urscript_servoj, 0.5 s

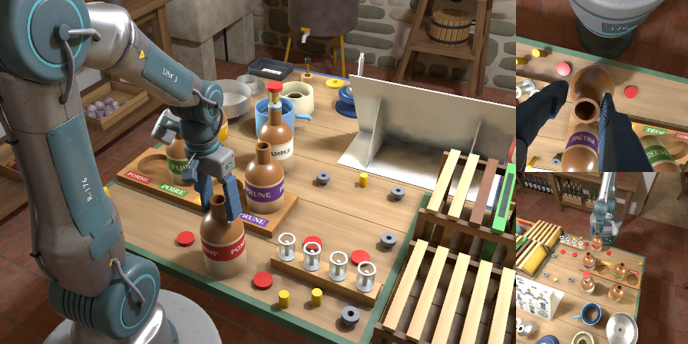R joints 21 -4 139 0 45 7, 317 -108 176, 0 1 -100, 48 88 0, 52. Torso joints 89. Base. Camera -410 -293 829, 79 9 -61, 8 -100 -4
servoj([0.3653, -0.0642, 2.4250, 0.0071, 0.7818, 0.1269])
rq_move(109)
set_torso([0.089])
set_base([0.000, 0.000, 0.0000])

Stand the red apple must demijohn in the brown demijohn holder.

servoj([0.3733, -0.0534, 2.4330, 0.0069, 0.7639, 0.1190])
rq_move(176)
set_base([0.000, 0.000, 0.0003])
